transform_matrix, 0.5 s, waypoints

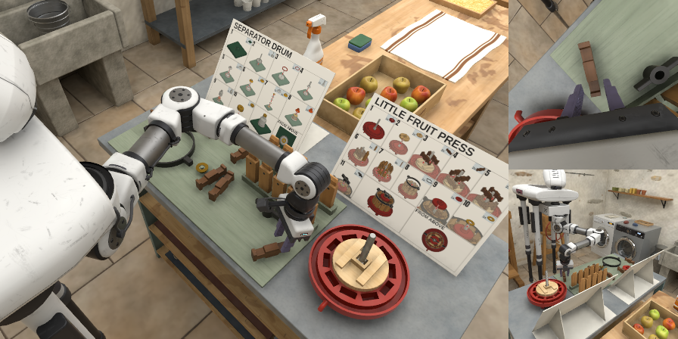R 589 -184 60, -19 10 -98, 46 89 0, 38. Base. Camera 157 -489 931, 48 45 -75, 70 -71 2
matrix: -0.864 0.465 -0.194 0.589 0.454 0.885 0.102 -0.184 0.219 0.000 -0.976 0.060; gripper: 0.038
base: 0.000 0.000 0.000

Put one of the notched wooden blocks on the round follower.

matrix: -0.864 0.465 -0.193 0.584 0.454 0.885 0.101 -0.182 0.218 -0.001 -0.976 0.041
